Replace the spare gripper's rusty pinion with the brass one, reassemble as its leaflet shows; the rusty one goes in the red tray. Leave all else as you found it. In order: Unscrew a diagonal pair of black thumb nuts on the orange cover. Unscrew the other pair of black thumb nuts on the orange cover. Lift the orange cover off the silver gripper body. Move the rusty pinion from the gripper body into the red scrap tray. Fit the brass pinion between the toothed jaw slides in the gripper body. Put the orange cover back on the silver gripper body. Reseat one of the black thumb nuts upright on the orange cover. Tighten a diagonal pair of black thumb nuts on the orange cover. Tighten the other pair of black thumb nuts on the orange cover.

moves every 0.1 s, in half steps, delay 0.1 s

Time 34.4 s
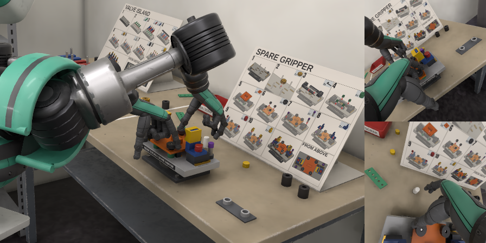C521 R519627566474596503592524532090t521496626i524601626m506601625r490541566l479539560e512547474 L493625526513599491411508455066t515507625i518396625m506456574r490460566l479461560e386584554

R516498465t490494498 L475498522i498504501e472498515
R530500473 L468498513i497507502e468500515
R538500486t488506501 L466500502i497510503
R535502502t492510503 L474502488500500500500i498511504
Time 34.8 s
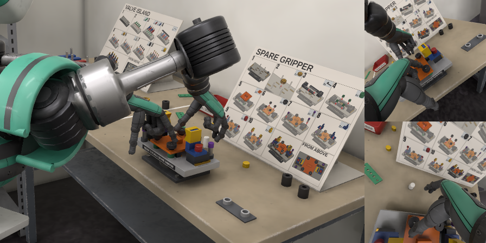C521 R521626560474596503592524532096t515481620i524601626m506601625r490541566l479539560e515548468 L487625531514599491411509454067t515507625i515393623m506456574r490460566l479461560e379583558

R527502518t496512503 L484502478i500510503
R510500527t502506502 L500500474i501501501
R495500529t505502501 L514498471
R482498525 L524498476i501495499
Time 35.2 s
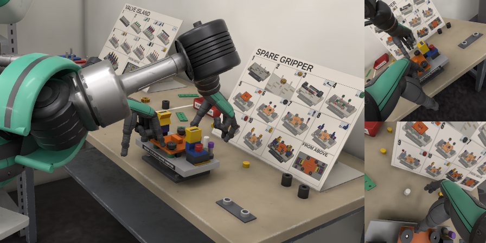C521 R526627564474596502592524532093t511493624i524601626m506601625r490541566l479539560e514549473 L485625526514599491411509454061t515507625i514405627m506456574r490460566l479461560e380584557

R473498519t504499500 L530498483
R466500506 L532500499i501492498
R463500494t504493499 L529500514i500490497
R472502480t501490498 L514498522
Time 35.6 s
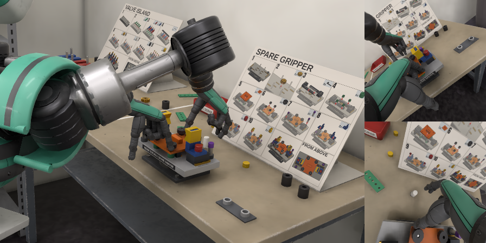C521 R522626567474596503592524532086t515500626i524601626m506601625r490541566l479539560e512549475 L491625523514599491411508455063t515507625i516402626m506456574r490460566l479461560e385584555

R487500470t498491498 L497498529i499495499
R502498465t495492498 L482498527i499499500e478494514
R516498465t490494498 L473500523i498502501
R532500472t488498499 L469500511i498505502
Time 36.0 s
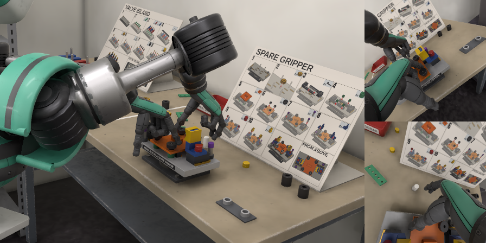C521 R518627562474596503592524532096t525487623i524601626m506601625r490541566l479539560e514547470 L490625530514599491411509455068t515507625i516392623m506456574r490460566l479461560e382583557

R538502486t487505501 L467500499i498507502
R537502504t490510503 L476500488i500508503
R527504518t495513503 L487500480
R509500529t502507502 L502500473i501502501
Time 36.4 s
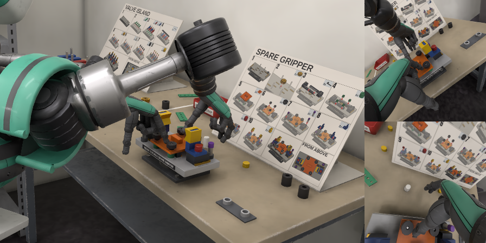C521 R525627561473596502592524532096t510489623i524601626m506601625r490541566l479539560e515549470 L485625529514599491411509454064t515507625i514400625m506456574r490460566l479461560e378584558

R493498530t505503501 L514500471i501500500
R482498523 L526500471i503499500
R473500519t509498500 L533502480i505496499
R464502506 L534500498i503492498
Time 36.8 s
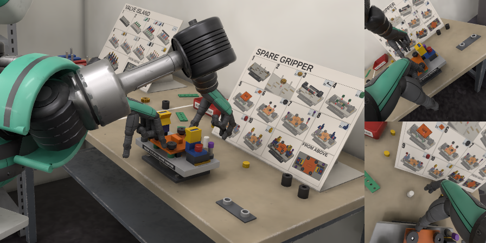C521 R524626566474596502591524532089t509497625i524601626m506601625r490541566l479539560e513549474 L487625524514599491412509454061t515507625i514406627m506457574r490460566l479461560e382584557

R462502492t506493498 L529498514
R470500479t503489497 L512498522i500492498e504492497
R487498470t499488496 L496498527i499493498
R505498467t495489496 L483498529i498494498
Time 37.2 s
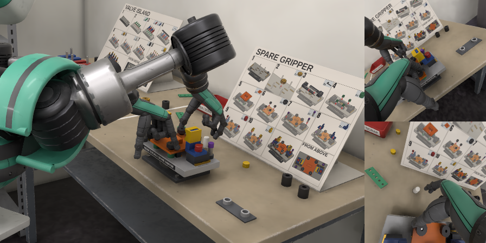C521 R518627565474596503592524532089t523497625i524601626m506601625r490541566l479539560e513547472 L493625526514599491411508455064t515507625i519400626m506457574r490460566l479461560e385583555

R517500467t492492497 L472500529i496497498
R531500477t489498499 L466500518i495503500
R539500490t488504501 L464502502i496506501
R539502506t489508502 L471502483i497507502
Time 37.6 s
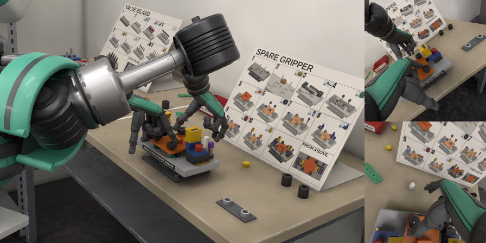C521 R520626560474596503592524532096t521481620i524601626m506601625r490541566l479539560e514547469 L488624531515599491411509455067t515507625i516393623m506457574r490460566l479461560e380583557

R531506517t491508502 L481502473i499502500
R519508515t494508502 L493502481i501499500
R507506507t498509503
Rt501511503
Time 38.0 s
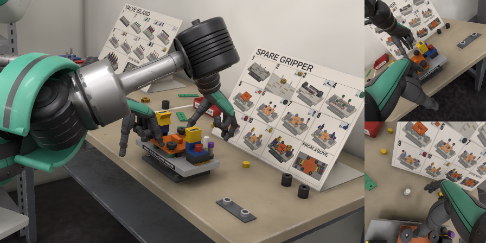C521 R526626563473596502591525532096t509484621i524601626m506601625r490541566l479539560e514549471 L484625526514599491411509455063t515507625i514402626m506457574r490460566l479461560e378584558

Rt502512504 L500498500
Rt504514504 L500498500i500499500
Rt505514504
Rt506515504
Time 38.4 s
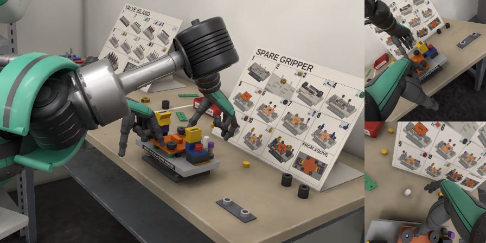C521 R526626563473596502591525532096t509486621i524601626m506601625r490541566l479539560e514549471 L483625526514599491411509455064t515507625i515400625m506457574r490460566l479461560e378584558

Rt507516504
Rt507517504 L503500504
Rt508518504
hold
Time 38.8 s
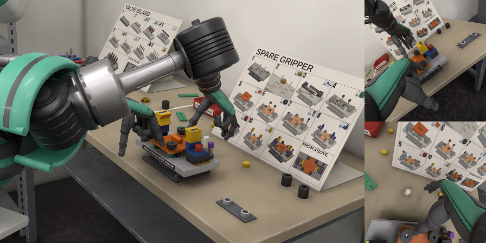C521 R526625563472596502591525533096t512489623i524601626m506601625r490541566l479539560e514549470 L483625527514599491411509455064t515507625i515400626m506457574r490460566l479461560e378584558

Rt507518504
Rt507518504
hold
Rt506517503
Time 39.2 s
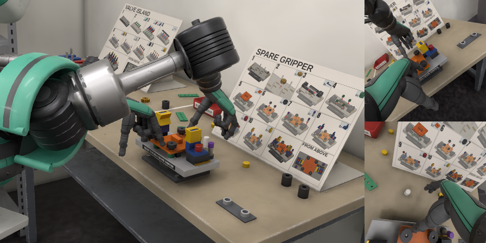C521 R526625563472596503591526533094t515492624i524601626m506601625r490541566l479539560e514549470 L483625527514599491411509455064t515507625i515400626m506457574r490460566l479461560e378584558

hold
R499502504t498495499 L502500500
R492496512t495487498 L510500488
R485496519t495487498 L519500481
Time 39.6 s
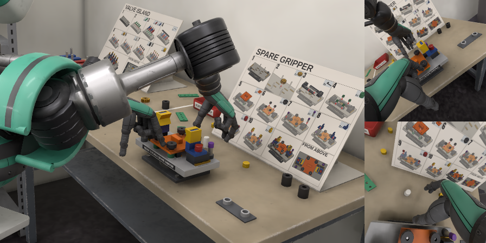C521 R526627564473596502591524532083t519503626i524601626m506601625r490541566l479539560e514549472 L484625527514599491411508454063t515507625i515401626m506457574r490460566l479461560e379584558

R479498522 L529502479e532494487
R474500516 L534502486i503495499
R468502503t502494498 L535500500i502492498
R466500489t501492498 L529498515i502489497
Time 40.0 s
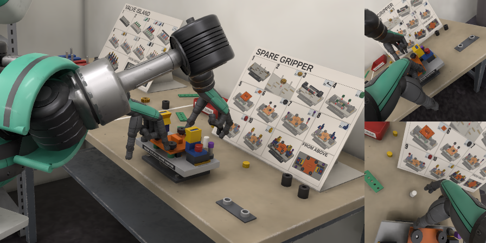C521 R522626567474597503592524532087t515499626i524601626m506601625r490541566l479539560e512548475 L490625523514599491411508455061t515507625i516406627m506457574r490460566l479461560e385583555

R476500478t499490497 L512498526i500490497
R491498469t496490497 L495498531i499492497
R507500466t492491497 L481498530i498495498
R519500466t489494498 L472500527
